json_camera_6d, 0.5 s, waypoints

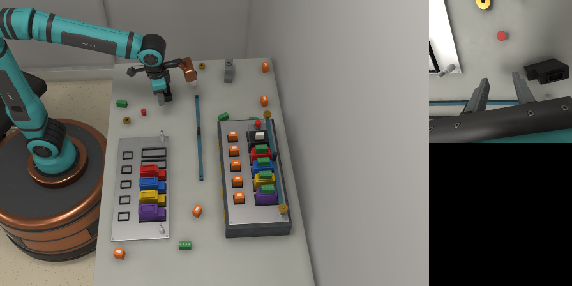R -198 -166 1661, 2 60 80, -26 -77 59, 42. Camera 1338, 0 -59 -81
{"arm": {"position": [-0.198, -0.166, 1.661], "rotation": [-0.966, 0.217, -0.142, -0.258, -0.767, 0.587], "gripper": 0.042}}

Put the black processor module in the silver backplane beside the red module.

{"arm": {"position": [-0.190, -0.256, 1.731], "rotation": [-0.943, 0.276, -0.185, -0.332, -0.756, 0.564], "gripper": 0.042}}
